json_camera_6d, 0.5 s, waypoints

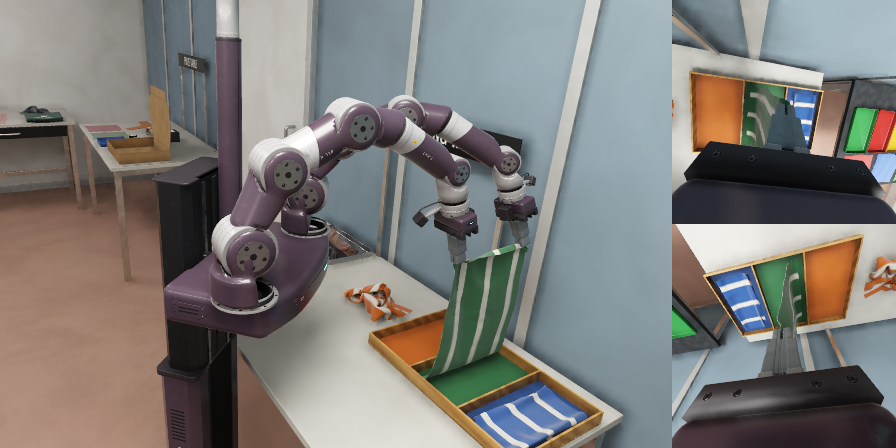R 289 78 1207, 17 87 46, -51 -32 80, 2. L 485 43 1327, 32 89 34, 49 15 -86, 2. Base. Camera 885, 6 -93 -36
{"right": {"position": [0.289, 0.078, 1.207], "rotation": [-0.845, 0.370, -0.386, -0.506, -0.320, 0.801], "gripper": 0.002}, "left": {"position": [0.485, 0.043, 1.327], "rotation": [0.814, -0.436, 0.383, 0.486, 0.152, -0.860], "gripper": 0.002}, "base": [0.000, 0.000, 0.000]}

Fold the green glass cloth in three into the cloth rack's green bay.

{"right": {"position": [0.296, 0.097, 1.198], "rotation": [-0.844, 0.359, -0.398, -0.509, -0.307, 0.804], "gripper": 0.000}, "left": {"position": [0.494, 0.062, 1.319], "rotation": [0.813, -0.436, 0.386, 0.486, 0.141, -0.863], "gripper": 0.000}, "base": [0.000, 0.000, 0.000]}
